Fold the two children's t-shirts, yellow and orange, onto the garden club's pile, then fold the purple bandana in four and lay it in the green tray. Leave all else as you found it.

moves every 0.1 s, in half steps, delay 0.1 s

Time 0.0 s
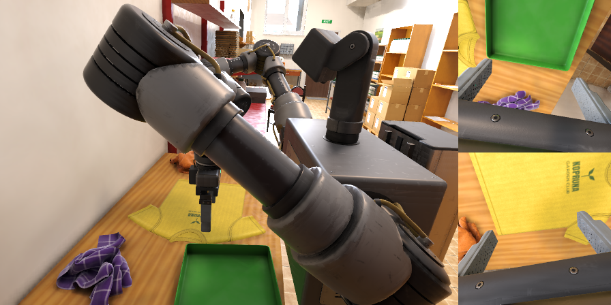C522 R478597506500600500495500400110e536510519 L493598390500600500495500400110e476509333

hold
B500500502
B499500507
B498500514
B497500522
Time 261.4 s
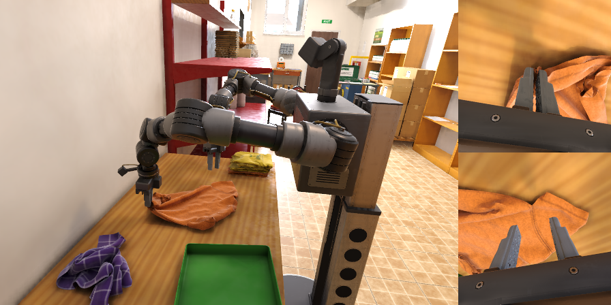C522 R489634536498598480562517577041e515542602 L433642469493599512510489599006e480548420

R443492470497538492500 L499498496504502499500
R445494467499540492500 L499498494504502499500
R445498467499540494500 L501498494504500499500
R445498465499538494500 L501498492504500499500
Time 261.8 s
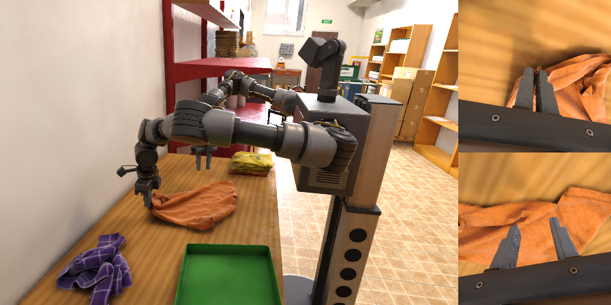C522 R477633530498598480581514557041e510543595 L433641468493599514511486598006e480549418

R444500461499538492500 L501498490504500499500
R446502459499538492500 L499498490504500499500
R446504457499538494500 L499500490504500499500
R445506455499540494500 L500500488504500499500
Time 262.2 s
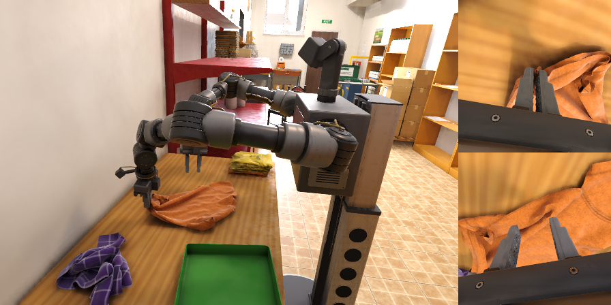C522 R467633523498598479593509534041e505545585 L433641466494598517510484598006e480549415

R445508453499540492500 L500498488504500499500
R447508453499538492500 L498498486504500499500
R447508451499538494500 L498498486504500499500
R451510452499534494500 L500498486504500499500
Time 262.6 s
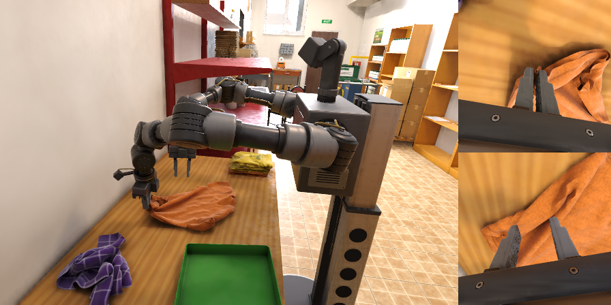C522 R456635514498598479600504509041e500549572 L433641463494598520510481598006e480549411

R456510458499530494500 L502498488
R465508469499524496500 L501498490502500500500
R477506477500518498500
R486502488 L500498498
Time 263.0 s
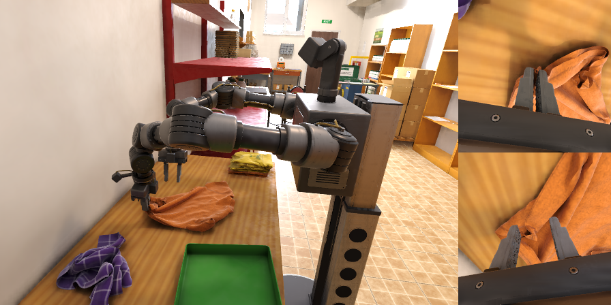C522 R448637506498598479599500489041e497553558 L433641461494597521510479597006e481549408

hold
R500500500
hold
L500500500
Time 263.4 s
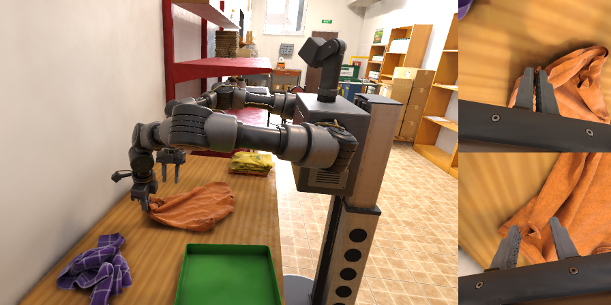C522 R447637505497598479599500487041e497554555 L433641461494597522510479597006e481549407

R499500496500500500503
R497502490
R493504481
R489510467500500500495
R484516458
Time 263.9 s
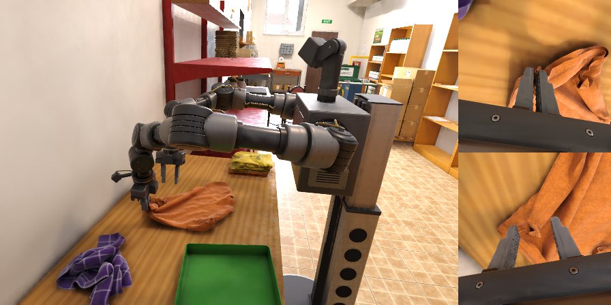C522 R446637503497598479599500487044e497554553 L433641461494598521510479597006e481549407

R481524454
R481532454
R484542460
R489548467
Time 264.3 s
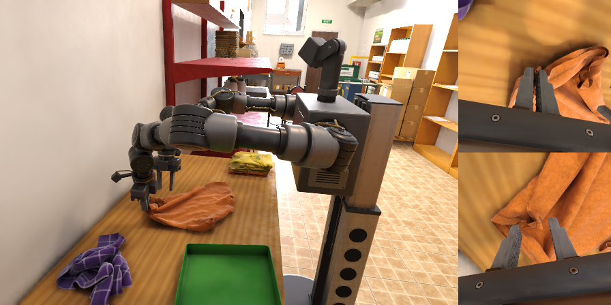C522 R443641495498598479599499487038e497559540 L433641461494597521510479597006e481549407

R493546479
R496540488
R497532494
R500522498
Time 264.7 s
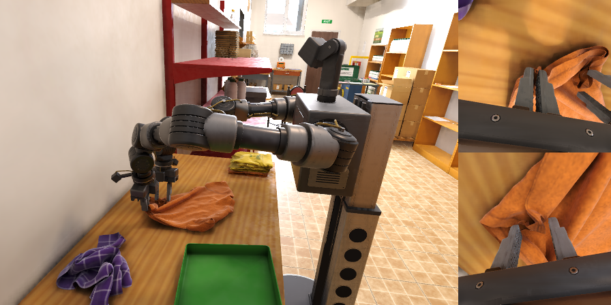C522 R441650490498598479599499487038e498566531 L433641461494597521510479597006e481549407

hold
hold
hold
hold
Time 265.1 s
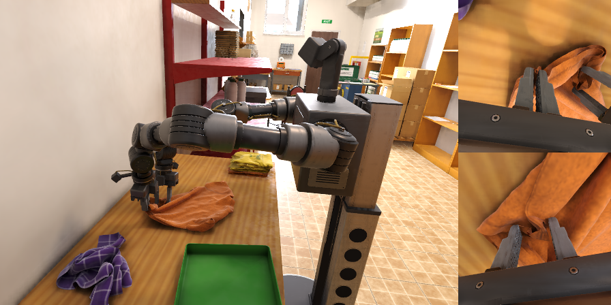C522 R441653489497598479599500487038e498568530 L433641461494597521510479597006e481549407

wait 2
R500500500500500500490
R500500500500500500490
R500500500500500500490
R500500500500500500504
R500500500500500500496
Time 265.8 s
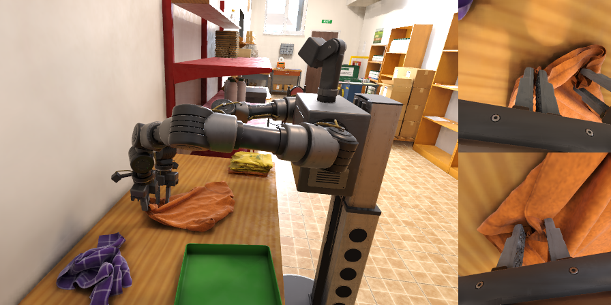C522 R441653489497598479599500487028e498568530 L433641461494597521510479597006e481549407

hold
hold
hold
R500500500500500500492
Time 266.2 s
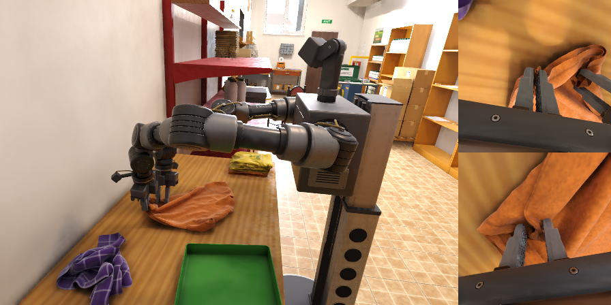C522 R441653489497598479599500487024e498568529 L433641461494597521510479597006e481549407

hold
R500500500500500500503
hold
R502498500500500500495
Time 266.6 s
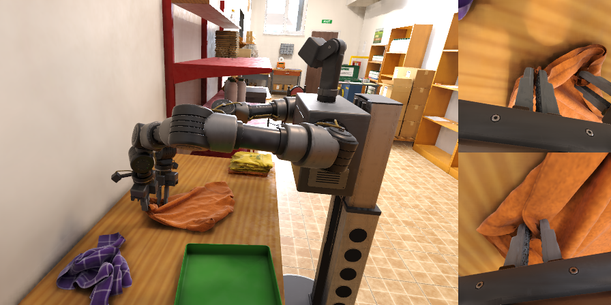C522 R441653489498598479599500487016e499569529 L433641461494597521510479597006e481549407

hold
hold
hold
R500500500500500500496
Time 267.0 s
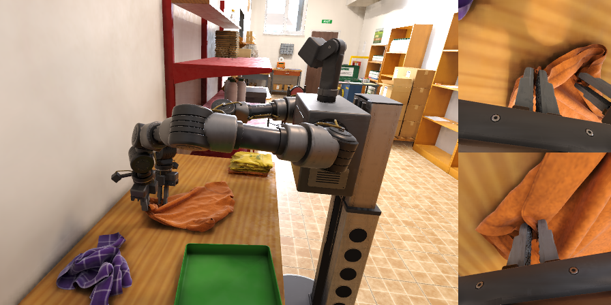C522 R441653489498598479599500487011e498568530 L433641461494597521510479597006e481549407

hold
R500500500
hold
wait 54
R500490502
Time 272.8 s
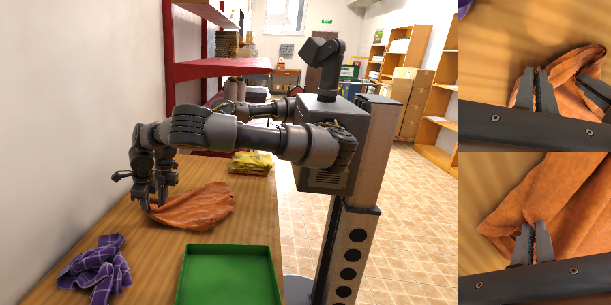C522 R441653489498598479599500487006e498568529 L433641461494597521510479597006e481549407

R498478502500500502500
R497460508e492458531
R501446518501500504500e494452545
R499438533501502504500e492446556
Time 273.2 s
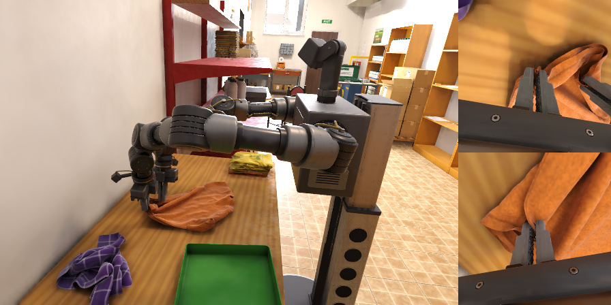C522 R441648490496598480599501487006e498565532 L433641461494597522510479597006e481549407

R496436541499502506500e496450561
R496452555501500504500
R493464564501500504500
R494478574501500504500
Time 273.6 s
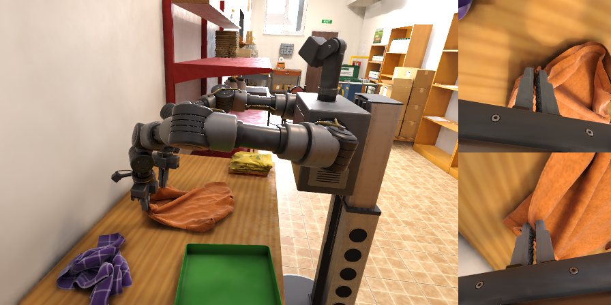C522 R440637499493598480599505486006e497555544 L433641461494598521510479597006e481549408

R496486575501500504500
R497494577501500504500
R496502575
R497512567
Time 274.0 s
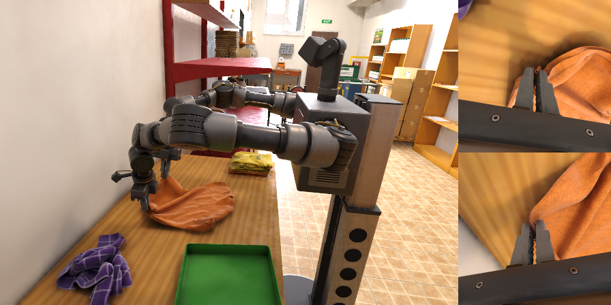C522 R439635514490598480599507486006e497552558 L433641461494597521510479597006e481549407

R498516555500500502500
R498516541
R500510528
R500506514
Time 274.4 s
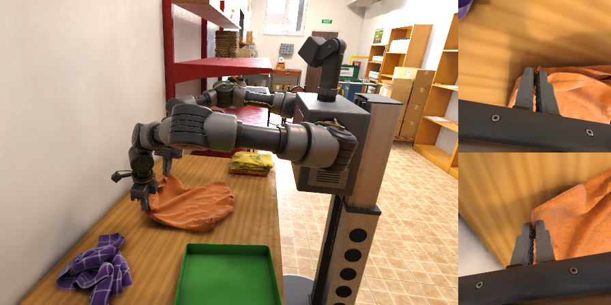C522 R438638524489597480599508486006e498554567 L433641461494597521510479597006e481549407

hold
R500500500
hold
hold
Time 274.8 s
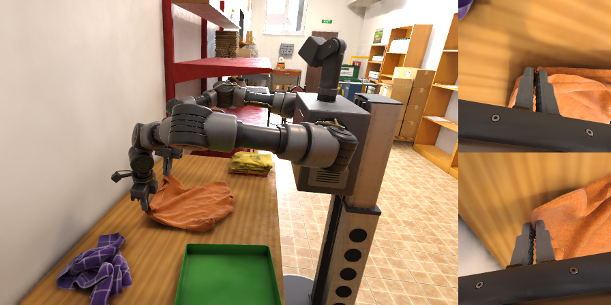C522 R438638525489597480599508486006e498554568 L433641461494597522510479597006e481549407

hold
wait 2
R506490499 L504488499
R512476500500500498500 L508472501500500498500
R519456503499500496500 L516448502499500496500
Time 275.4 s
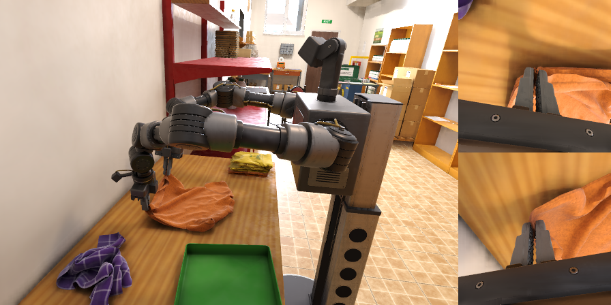C522 R439637525489597480599508486006e499554569 L433640461494598521510479597006e481549407

R527440504499500494500 L525432503499500494500
R535426503499500494500e515444520 L531420502499502494500
R541422504499498492500 L535416501499502492500
R545418504499498492500 L538414501499500492500
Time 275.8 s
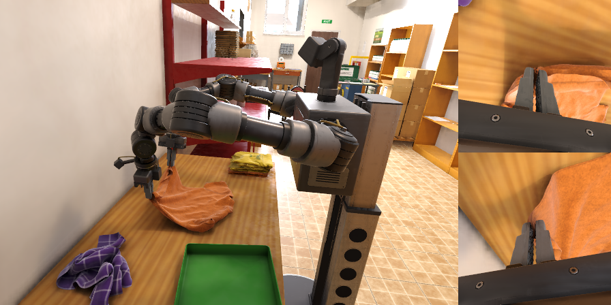C522 R444625526492598480599505486006e500546572 L438626461498598521510479597006e483541406

R549418503499500492500 L540414500499500492500
R551420505499500492500e523446523 L542418500499502492500
R553424505499498492500e529434518 L545420502499502492500
R553424503499498492500e532430516 L551420501499500492500
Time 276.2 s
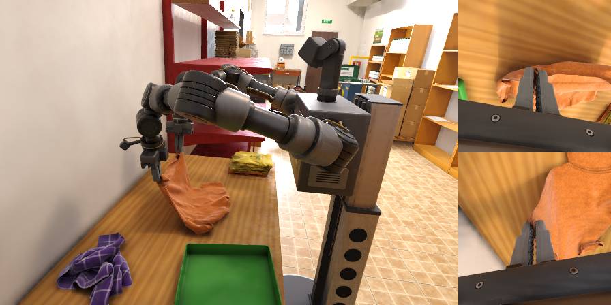C522 R454610526497598479599500486006e505536577 L446610462503598521510479597006e487530403

R555424502499498492500e536428511 L553420503499500492500
R557422504499500492500e536436513 L557422500499500492500e529446490
R559422506499500492500e539440517 L559424502499502492500
R563424503499500492500e540440515 L561426504499502492500
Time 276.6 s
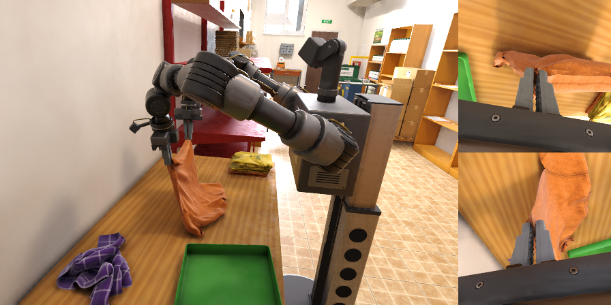C522 R464595527502598479599495487006e512522581 L456594462507598520509479597006e492521401

R565430503499498492500e542444514 L561430506499502490500e533450493
R567430501499498492500e542450514 L565430503499500490500e539446492
R567432503499498490500e546450514 L569432502499500492500e539450490
R569432500499500490500e550446511 L573434500499502492500e537460487
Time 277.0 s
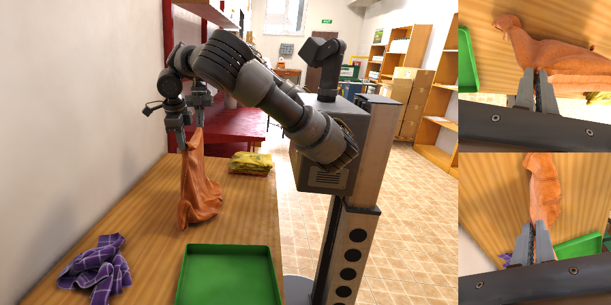C522 R477581528507597478599490488006e520511584 L469581463513597519508480598006e499510399

R570434498499500490500 L571436500499502490500e539458489
R572436498499498490500 L570436498499502490500e545454488
R572438498499498490500 L572438498499502490500e545456488
R574442498499498490500e550462511 L576440497499502490500e540466484
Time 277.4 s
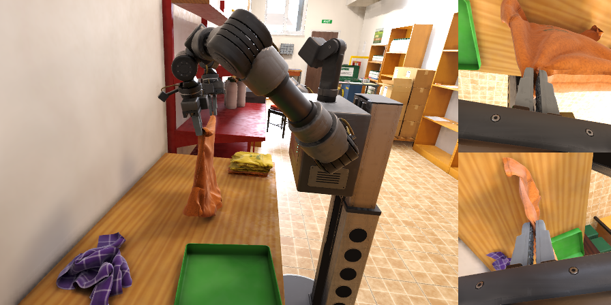C522 R491568528513597477598484488006e530502587 L483568462518597518508480598006e506502396

R574444498499500490500e552462511 L577442499499500490500e534474485
R578444495499498490500e550468513 L577446499498500488500e530478486
R580444495499498490500 L576448497498502488500
R582448497498498488500 L576452497498502488500
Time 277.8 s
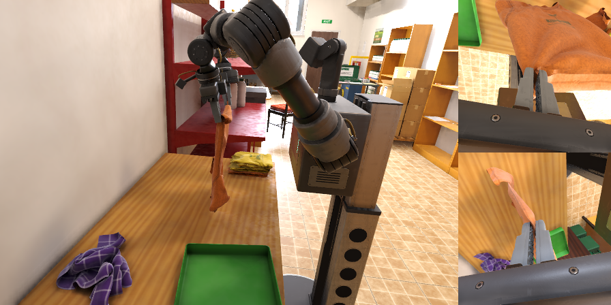C522 R506557527518595477597479489006e539495590 L498557462524595517507480598006e514496393

R581454499498498488495 L576454497499502490500
R574460498499500490500 L570460496501502490500
R564468497499500490500 L562466495501500490500
R546476498 L546476496499500492500
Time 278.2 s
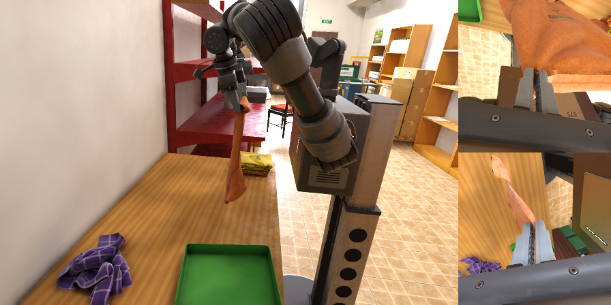C522 R521548527524594476596472490004e546493594 L512548462530594517507480598006e519493390

R530484498499498494500 L534482497
R514492500 L518490499
hold
R502500500 L500500500
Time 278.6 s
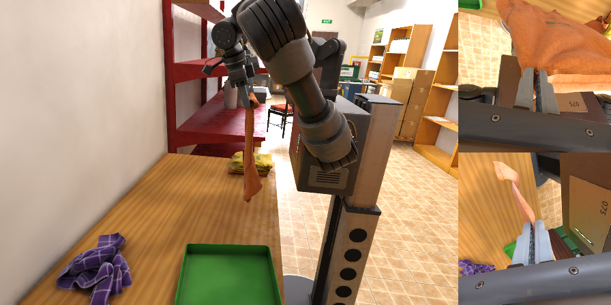C522 R527545526527593476595469490004e549493596 L518545461533593516506481598006e520493388

hold
L500500500500500498500
L500500500
hold
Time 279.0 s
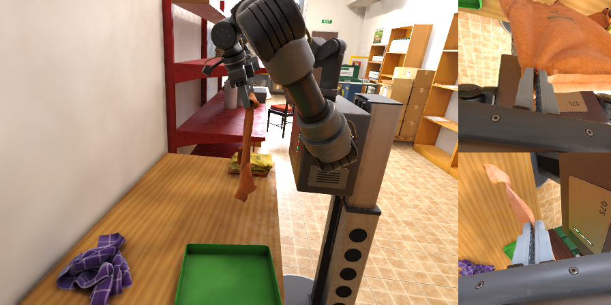C522 R527545526528593476595469491004e549493596 L518545461533593516506481598006e520493388

hold
hold
hold
hold
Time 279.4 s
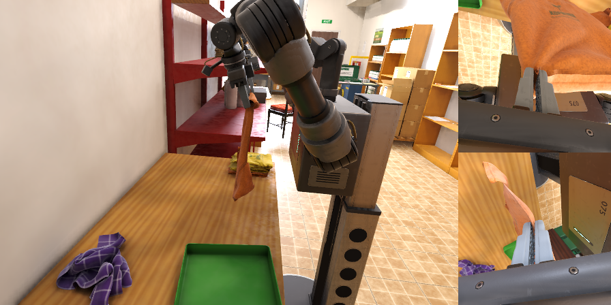C522 R527545526528593476595469491004e549493596 L518545461533593516506481598006e520493388

hold
hold
hold
hold
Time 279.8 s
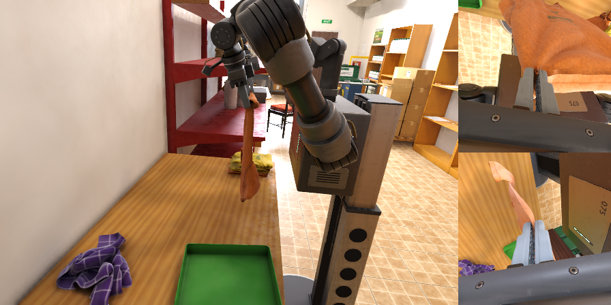C522 R527545526528593476595469490004e549493596 L518545461533593516506481598006e520493388

hold
hold
hold
hold
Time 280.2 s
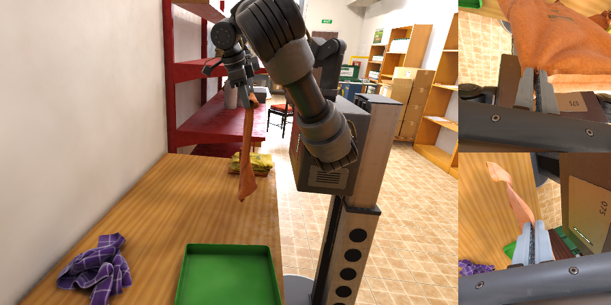C522 R527545526528593476595469490004e549493596 L518545461533593516506481598006e520493388

hold
hold
hold
hold
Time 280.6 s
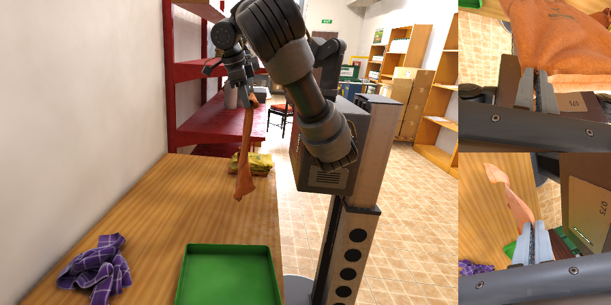C522 R527545526528593476595469491004e549493596 L518545461533593516506481598006e520493388

hold
hold
hold
hold
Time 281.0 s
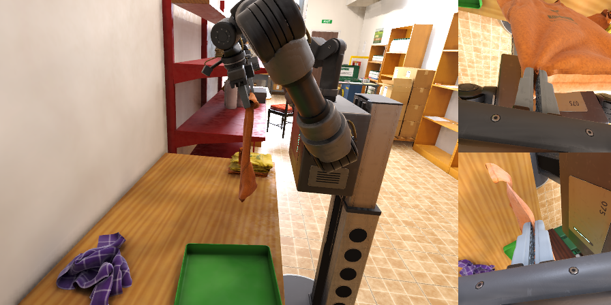C522 R527545526528593476595469491004e549493596 L518545461533593516506481598006e520493388

hold
hold
hold
hold
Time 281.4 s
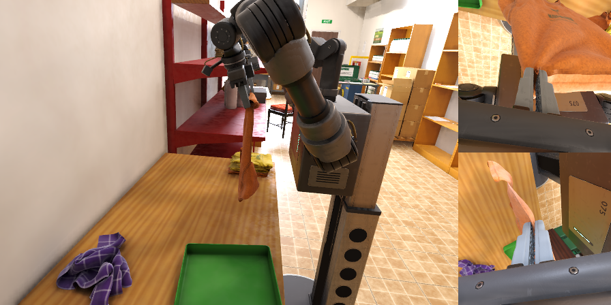C522 R527545526528593476595469491004e549493596 L518545461533593516506481598006e520493388

hold
hold
hold
hold
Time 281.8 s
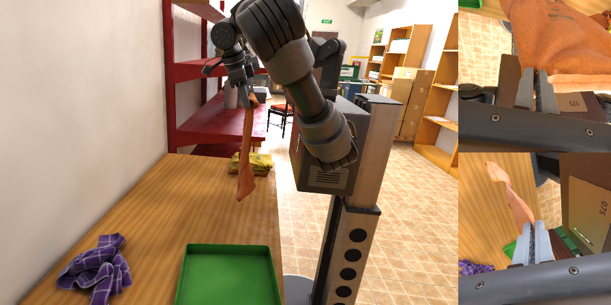C522 R527545526528593476595469491004e549493596 L518545461533593516506481598006e520493388

hold
hold
hold
hold
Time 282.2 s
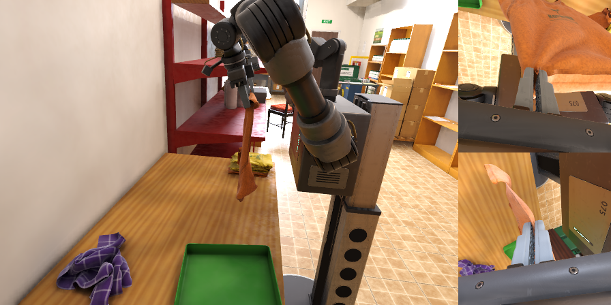C522 R527545526528593476595469491004e549493596 L518545461533593516506481598006e520493388

hold
hold
hold
hold
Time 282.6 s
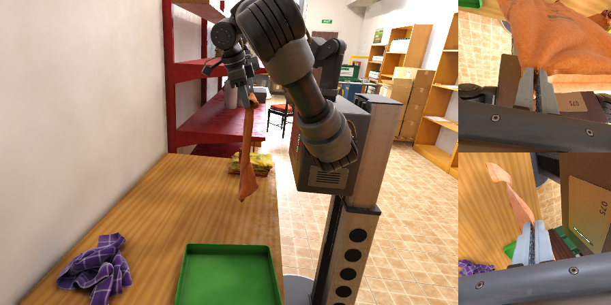C522 R527545526528593476595469490004e549493596 L518545461533593516506481598006e520493388

hold
hold
hold
hold
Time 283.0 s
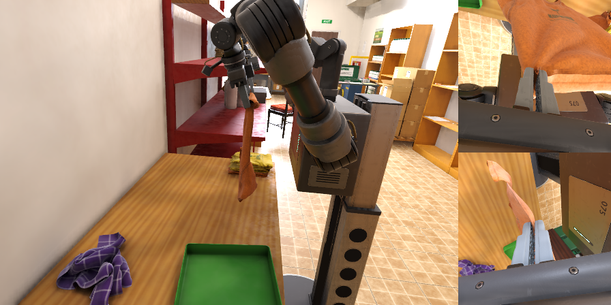C522 R527545526528593476595469490004e549493596 L518545461533593516506481598006e520493388

hold
hold
hold
hold
hold
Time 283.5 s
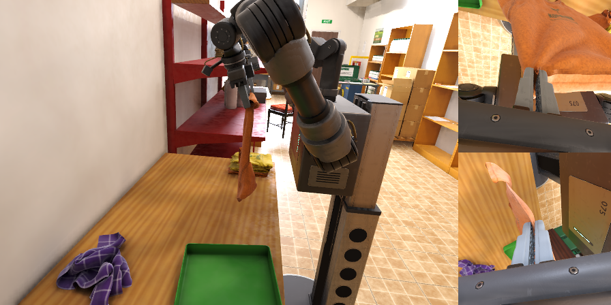C522 R527545526528593476595469491004e549493596 L518545461533593516506481598006e520493388

hold
hold
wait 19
R506502501500500498500 L506508503
R513508504499500496500 L515518504500500498500
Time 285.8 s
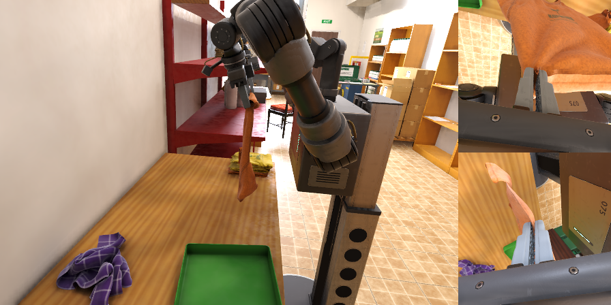C522 R527545526528593476595469490004e549493596 L518545461533593516506481598006e520493388

R523516509499500494500 L523534507501502494500
R530524512499500492500 L527548508501502492500
R532532514499500492500e497530537 L530560510499500492500
R530538514499498492500 L526568511499500494500e461544493
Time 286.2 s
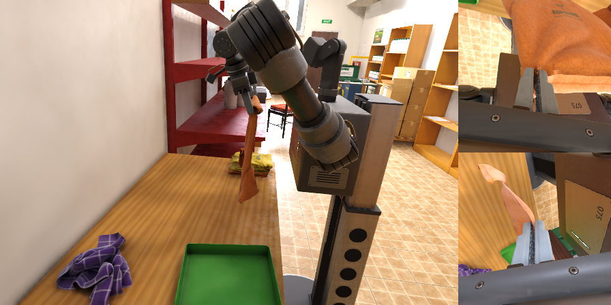C522 R531548528530592475594466491004e548496601 L522551462536592516506481598006e514499386

R522544511 L519572507499500496500
R509548507 L509574505
R488552504 L490572499
R470552500501500504500 L471568498501500504500
